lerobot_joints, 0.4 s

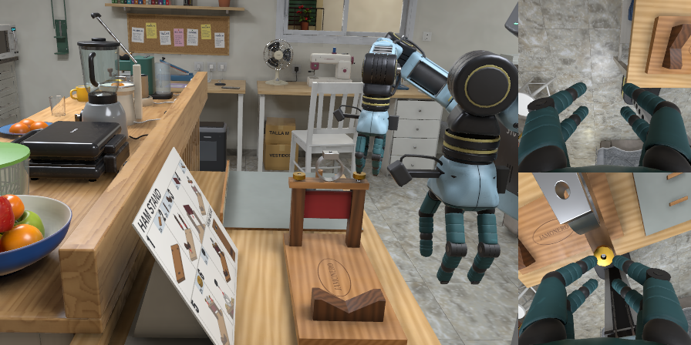R joints 124 30 -103 109 -61 85 5, 389 -58 234, 0 0 -100, -33 -94 0, 18, tips 18 -17 131, 19 18 131, -19 18 131, -19 -17 131. L joints 128 82 -102 94 -82 116 -75, 401 468 281, 0 0 -100, 2 -100 0, 46, tips 19 31 131, 19 -31 131, -19 -31 131, -19 31 131. Torso joints 682. Base. Camera 646 1018 573, -1 -95 -32, -100 0 3
{"right_j1.pos": 123.7, "right_j2.pos": 29.6, "right_j3.pos": -102.6, "right_j4.pos": 109.1, "right_j5.pos": -61.3, "right_j6.pos": 85.4, "right_j7.pos": 4.7, "right_grip.pos": 17, "right_thumb_x.pos": 18.3, "right_thumb_y.pos": -16.8, "right_thumb_z.pos": 130.8, "right_index_x.pos": 18.6, "right_index_y.pos": 17.9, "right_index_z.pos": 130.7, "right_middle_x.pos": -18.6, "right_middle_y.pos": 18.0, "right_middle_z.pos": 130.6, "right_ring_x.pos": -18.6, "right_ring_y.pos": -17.4, "right_ring_z.pos": 130.9, "left_j1.pos": 128.3, "left_j2.pos": 81.7, "left_j3.pos": -101.6, "left_j4.pos": 94.0, "left_j5.pos": -82.4, "left_j6.pos": 115.5, "left_j7.pos": -75.3, "left_grip.pos": 41, "left_thumb_x.pos": 18.6, "left_thumb_y.pos": 31.0, "left_thumb_z.pos": 130.8, "left_index_x.pos": 18.6, "left_index_y.pos": -31.1, "left_index_z.pos": 131.3, "left_middle_x.pos": -18.6, "left_middle_y.pos": -31.0, "left_middle_z.pos": 130.9, "left_ring_x.pos": -18.6, "left_ring_y.pos": 30.8, "left_ring_z.pos": 130.9, "t1.pos": 681.7, "forward.pos": 0.0, "left.pos": 0.0, "turn_left.pos": 0.0}

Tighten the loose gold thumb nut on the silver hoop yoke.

{"right_j1.pos": 118.2, "right_j2.pos": 33.8, "right_j3.pos": -97.3, "right_j4.pos": 110.8, "right_j5.pos": -65.3, "right_j6.pos": 89.8, "right_j7.pos": -49.8, "right_grip.pos": 4, "right_thumb_x.pos": 18.3, "right_thumb_y.pos": -9.1, "right_thumb_z.pos": 128.7, "right_index_x.pos": 18.6, "right_index_y.pos": 7.1, "right_index_z.pos": 127.6, "right_middle_x.pos": -18.6, "right_middle_y.pos": 7.3, "right_middle_z.pos": 127.6, "right_ring_x.pos": -18.6, "right_ring_y.pos": -6.2, "right_ring_z.pos": 127.8, "left_j1.pos": 128.3, "left_j2.pos": 81.8, "left_j3.pos": -101.6, "left_j4.pos": 94.1, "left_j5.pos": -82.4, "left_j6.pos": 115.4, "left_j7.pos": -75.4, "left_grip.pos": 41, "left_thumb_x.pos": 18.6, "left_thumb_y.pos": 31.1, "left_thumb_z.pos": 130.7, "left_index_x.pos": 18.6, "left_index_y.pos": -31.2, "left_index_z.pos": 131.2, "left_middle_x.pos": -18.6, "left_middle_y.pos": -31.2, "left_middle_z.pos": 130.8, "left_ring_x.pos": -18.6, "left_ring_y.pos": 30.8, "left_ring_z.pos": 130.9, "t1.pos": 682.3, "forward.pos": -0.1, "left.pos": 0.0, "turn_left.pos": 0.0}
